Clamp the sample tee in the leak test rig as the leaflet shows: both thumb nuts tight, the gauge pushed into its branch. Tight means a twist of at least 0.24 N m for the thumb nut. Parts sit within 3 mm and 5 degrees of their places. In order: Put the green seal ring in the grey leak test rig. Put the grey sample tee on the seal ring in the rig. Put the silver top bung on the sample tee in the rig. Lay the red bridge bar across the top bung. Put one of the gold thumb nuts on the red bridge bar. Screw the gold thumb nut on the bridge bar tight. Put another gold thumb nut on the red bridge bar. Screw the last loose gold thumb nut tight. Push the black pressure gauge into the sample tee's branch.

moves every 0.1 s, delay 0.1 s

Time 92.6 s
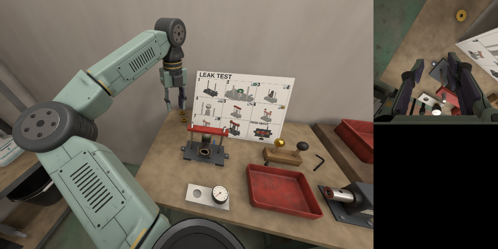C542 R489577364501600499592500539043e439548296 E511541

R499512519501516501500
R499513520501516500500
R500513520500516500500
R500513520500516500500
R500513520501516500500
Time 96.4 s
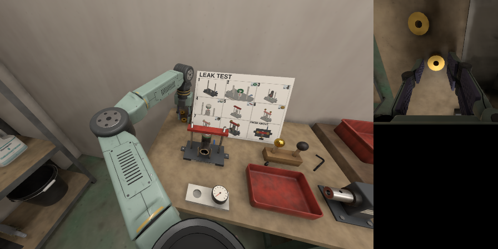C542 R497615392500600500598500479043e451565316 E511541

R500505499
R500504499
R500503500
hold
hold
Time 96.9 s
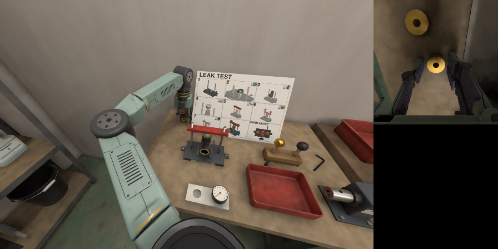C542 R497618392500600500598500479043e450566315 E511541

hold
R500499500500500500460
R500500500500500500460
R500500500500500500460
R500500500500500500460
hold
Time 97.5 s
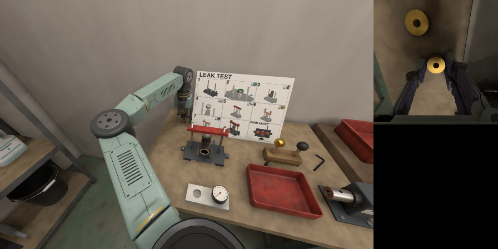C542 R497618392500600500598500479030e450566315 E511541

hold
hold
hold
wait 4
R499494500
R499486500500499500500
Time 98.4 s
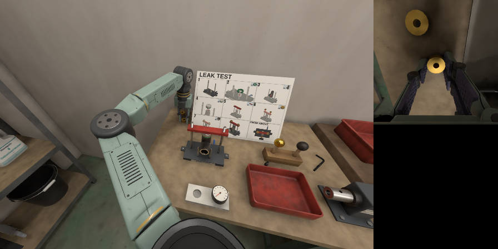C542 R497618392500600500598500479029e450566315 E511541

R498477500
R496471498500498500500
R495468491500495500500
R494466484500491500500
R494467480500489500500
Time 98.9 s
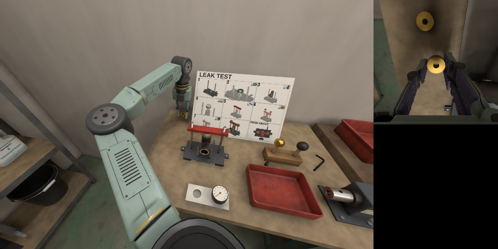C542 R495606391500600500599500483029e450560314 E511541

R493466479499489500500
R495467478499489500500
R497468477499489500500
R500472475499487500500
R503476474499485500500
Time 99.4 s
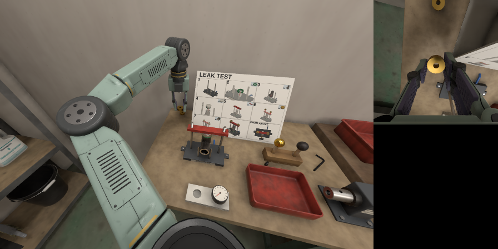C542 R492588379500600500600500503029e445550306 E511541

R506479473500485500500
R508480471500485500500
R508480471499485500500
R509480471499485500500
R510481471499485500500
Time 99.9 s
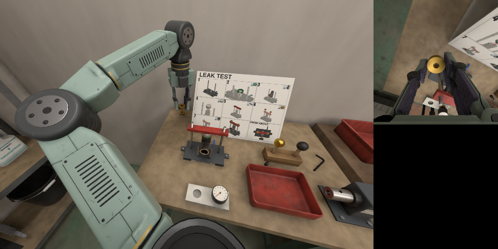C542 R495576365500600501595500530029e442542297 E511541

R511483471499484500500e497488485
R512488470499485500500e496494488
R515493468499487500500e494502493
R516499470499489500500e494503494
R515505475499491499500
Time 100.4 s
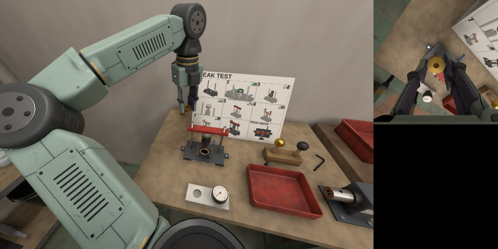C542 R503569347500600500583500556029e440537289 E511541

R509510484499494499500
R503513494
R500509499
R500504500500500500500
hold
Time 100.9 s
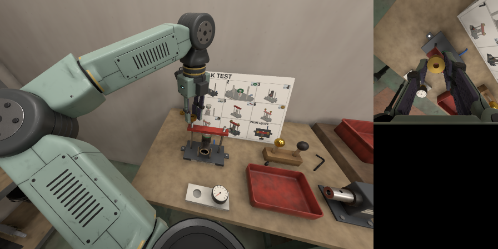C542 R506573341500600499578500562029e438537287 E511541

hold
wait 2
R500501500
R500502500501501500500
R499502499
R499501499
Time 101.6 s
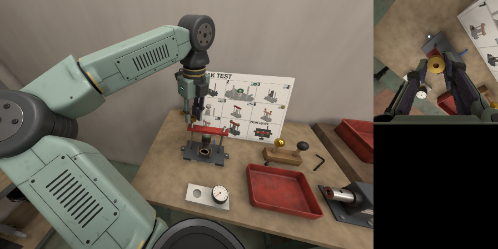C542 R506574341500600500579500562029e438538287 E511541

R500501499
R500501500
R500502500
hold
R500502500
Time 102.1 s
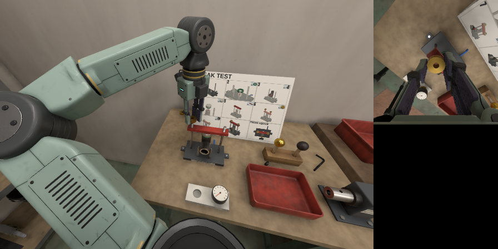C542 R506575341500600500579500562029e437538287 E511541

R500502500
hold
R500501499
R500501499
R500502500
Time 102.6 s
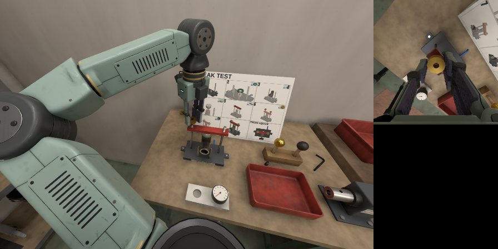C542 R506576341500600500579500562029e437538287 E511541

hold
R500502500
R500502500
hold
R500501501
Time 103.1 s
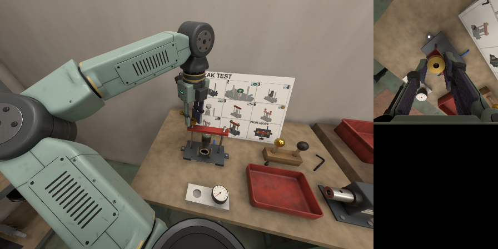C542 R506577341500600500579500562029e437539287 E511541

R500502500
R500502500
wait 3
R500500500
R500501500
R500502500
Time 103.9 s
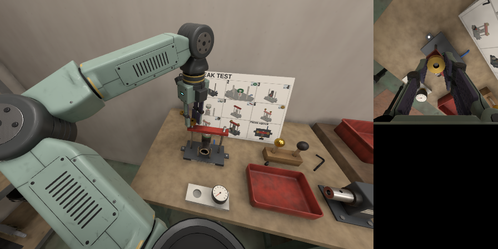C542 R506578341500600500579500562029e437539287 E511541

R500502500
R500502500
hold
R500502500
hold
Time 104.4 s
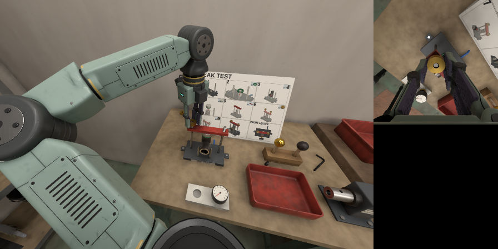C542 R506579341500600500579500562029e436540287 E511541

R500502500
hold
R500502500
hold
R500500500
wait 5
R500500500500502500500
R500500500500514500500
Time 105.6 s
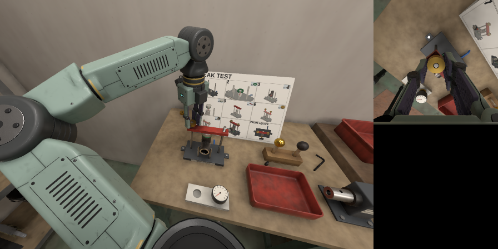C542 R506579341500600500579500561029e436540287 E511541

R500501500500529500500
R500501500500536500500
R500501500500538500500
R499501500500538500500
R499501500500539500500
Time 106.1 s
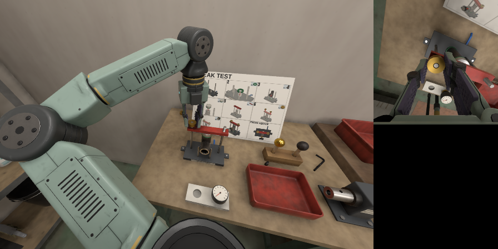C542 R505579341500600500599500511029e435547291 E511541

R500501500500538500500
R500501500500538500500
R500501501500538500500
R500501501500538500500
R500501501500537500500
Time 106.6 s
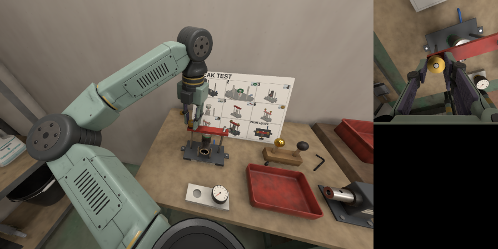C542 R505579341500600500583500444029e436556298 E511541

R500501501500538500500
R500501501501539500500
R500501501500539500500
R500501501500538501500
R500501501501538501500
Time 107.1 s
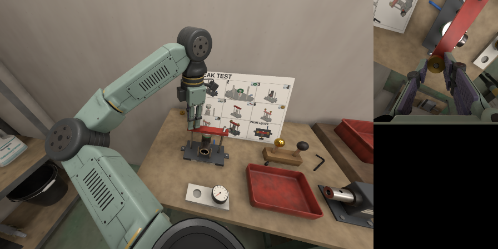C542 R505579342500600500527500404029e437562301 E511541

R500501501500538500500
R500501501500538500500
R500501501501538500500
R500501501501538500500
R500501501500538500500
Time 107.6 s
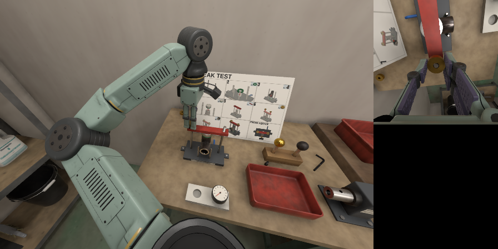C542 R505579342500600500459500409029e437561302 E511541

R500501501500537500500
R500501500501538500500
R500501500501538500500
R500501501500538500500
R500501501500538500500
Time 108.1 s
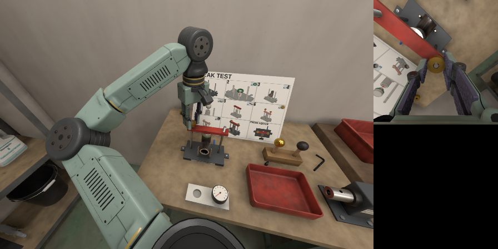C542 R506579342500600500410500456029e437562302 E511541

R500501500500539500500
R500501500500538500500
R500501500500537500500
R500501500501537500500
R500501500501524500500
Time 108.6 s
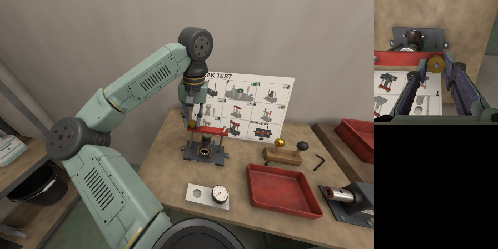C542 R506579342500600500403500524029e437561302 E511541

R500501501500509500500
hold
hold
R500500500500500500500
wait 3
R500500500500500500514
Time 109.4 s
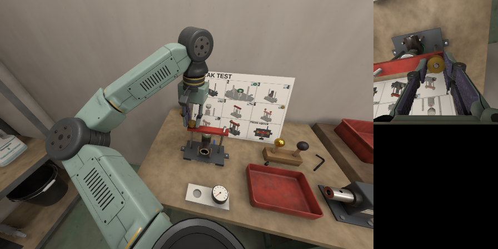C542 R506579342500600500408500539029e437561302 E511541

R500500500500500500510
hold
hold
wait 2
R499501500
R499501499500496500500e497489492
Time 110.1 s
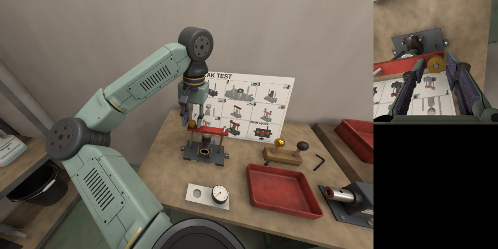C542 R506579342500600500408500539040e437561302 E511541

R500500499500479500500e494459473
R500499499500460500500e496447465
R499499500500450500500
R500500501500448499500e501479485
R500501501500448499500
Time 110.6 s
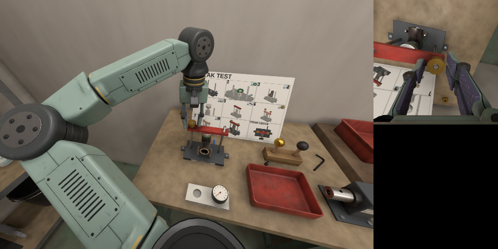C542 R506579341499600500400499491040e436545291 E511541

R500500500500449500500e501487491
R500499499501449500500e501493495
R500500500500448500500e499498497
R499500500500447500500e499501499
R500500500500448500500e499505503
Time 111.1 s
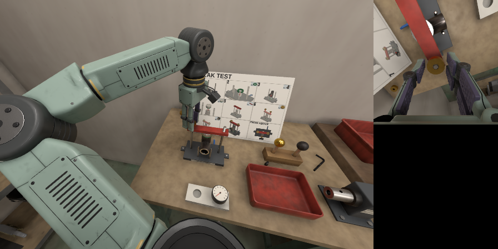C542 R506580341500600500449500414040e437539287 E511541

R500500500500449500500e499501500
R500500500500449500500e500499499
R500500500500447500500e499499499
R500500500500447500500e499501500
R500500500500448500500e499501500
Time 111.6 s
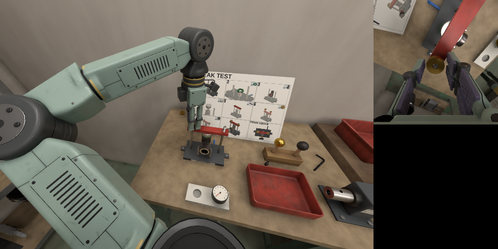C542 R506580341500600500549500413040e436540287 E511541

R500500500500448500500e499502500
R500500500500449500500e500498498
R500500500500448500500e500500500
R500500500500449500500e499503502
R501500500500452500500e499501500
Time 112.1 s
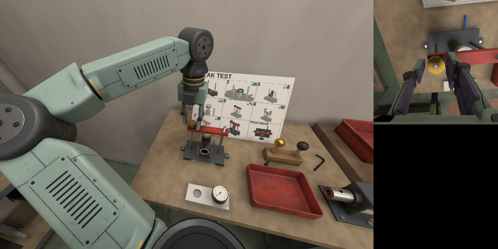C542 R505580341500600500598500480040e436540287 E511541

R501500500500469500500
R500500500
hold
hold
R500500500500500500460
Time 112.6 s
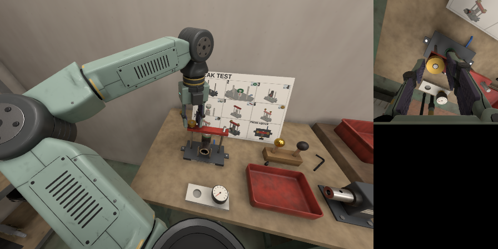C542 R506580341500600500597500526040e437539287 E511541

hold
hold
hold
hold
hold
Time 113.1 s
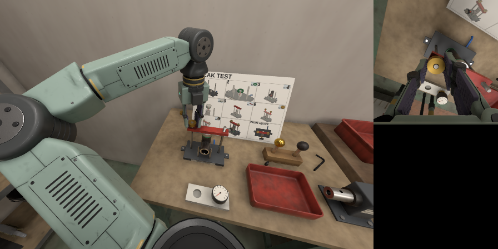C542 R506580341500600500597500526030e437539287 E511541

hold
hold
R500500500
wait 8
R500500500500500500516
hold
hold
hold
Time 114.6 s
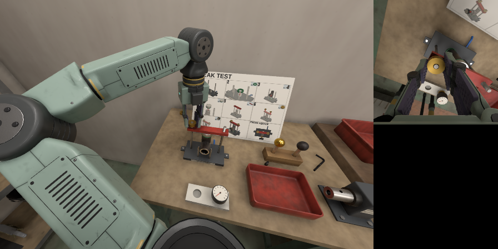C542 R505580341500600500597500526029e437539287 E511541

hold
hold
hold
hold
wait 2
Re498513509
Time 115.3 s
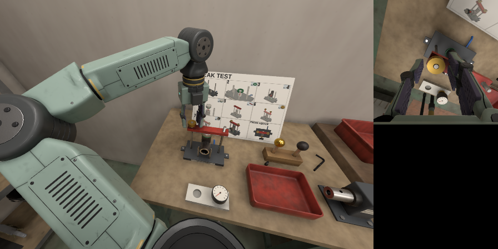C542 R505580341500600500597500526045e437539287 E511541

Re496526517
Re497532521
Re499532521
Re501527518
hold
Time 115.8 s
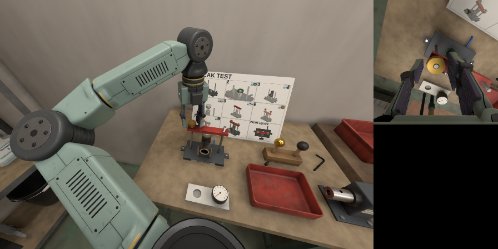C542 R505580341500600500597500526045e435551295 E511541

hold
hold
R500500500500499500500
R500500500500498500500
hold
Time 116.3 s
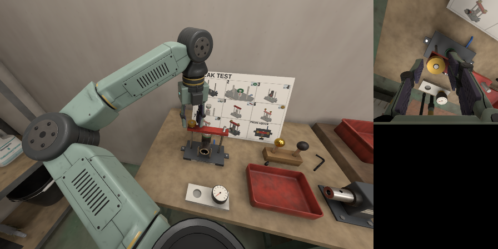C542 R505580341500600500596500527045e436554297 E511541

hold
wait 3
R500500500500500500460
R500500500500500500460
R500500500500500500460
R500500500500500500462
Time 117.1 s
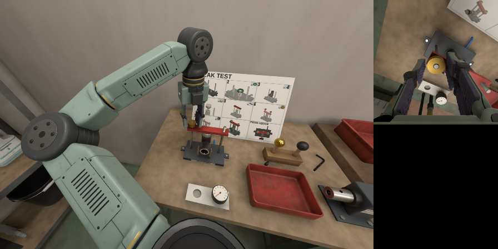C542 R505580341500600500596500528034e436554297 E511541

hold
hold
hold
hold
hold
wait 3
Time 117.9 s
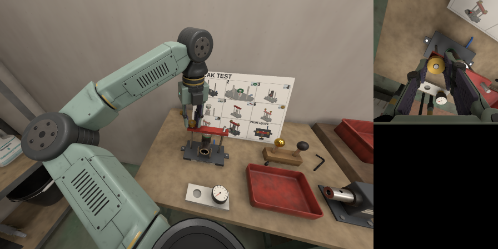C542 R505580341500600500596500528029e436554297 E511541

R500500500500509500500
R500500500500525500500
R500500500500536500500
R500500500500540500500
R500500500500540500500
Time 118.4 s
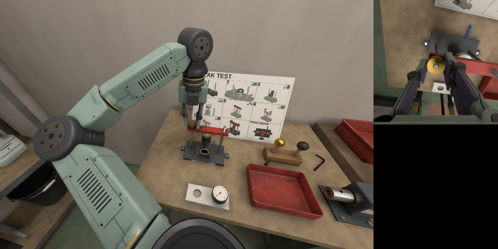C542 R505580341500600500599500490029e436558299 E511541

R500500500500541500500
R500500500500540500500
R500500500500540501500
R500500500500541501500
R500500500500540500500
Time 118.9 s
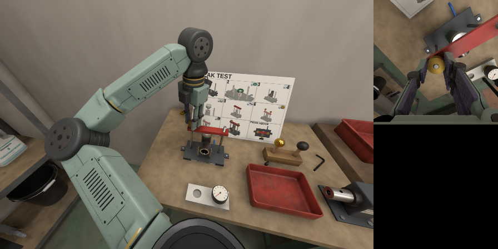C542 R505580341500600500566500425029e437561301 E511541

R500500500500540500500
R500500500500540500500
R501500500500541500500
R501500500501541500500
R500500499501541500500
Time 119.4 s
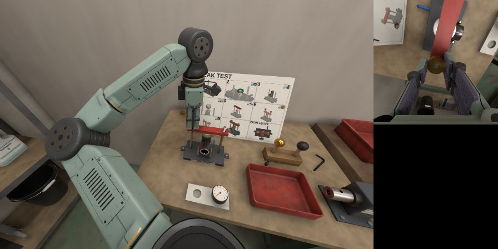C542 R506580342500600500498500400029e437562302 E511541

R500500500500541500500
R500500500500540500500
R500500500501540500500
R500500500500541500500
R500500500500541500500
